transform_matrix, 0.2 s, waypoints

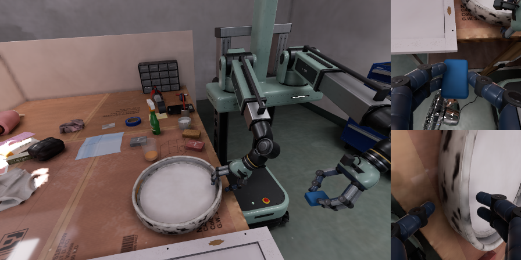R 448 -369 39, -18 -62 -76, -21 -73 65, 56, tips 0 -37 145, 12 35 147, -12 37 147. L 655 -140 162, -8 -67 -73, -99 12 0, 28, tips 0 23 145, 12 -20 146, -12 -23 146. Camera 933 -530 601, -85 12 -51, 17 98 -5
right matrix: 0.961 -0.214 -0.175 0.448 -0.277 -0.733 -0.621 -0.369 0.004 0.645 -0.764 0.039; gripper: 0.056; thumb: 0.000 -0.037 0.145; index: 0.012 0.035 0.147; middle: -0.012 0.037 0.147
left matrix: -0.090 -0.993 -0.082 0.655 -0.729 0.121 -0.674 -0.140 0.679 -0.001 -0.734 0.162; gripper: 0.028; thumb: 0.000 0.023 0.145; index: 0.012 -0.020 0.146; middle: -0.012 -0.023 0.146

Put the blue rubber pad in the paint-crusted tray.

right matrix: 0.961 -0.214 -0.175 0.448 -0.277 -0.734 -0.620 -0.368 0.004 0.645 -0.764 0.038; gripper: 0.106; thumb: 0.000 -0.060 0.145; index: 0.012 0.061 0.146; middle: -0.012 0.062 0.147
left matrix: -0.090 -0.993 -0.082 0.654 -0.729 0.121 -0.674 -0.140 0.679 -0.001 -0.734 0.163; gripper: 0.013; thumb: 0.000 0.001 0.136; index: 0.012 -0.007 0.141; middle: -0.012 0.000 0.137
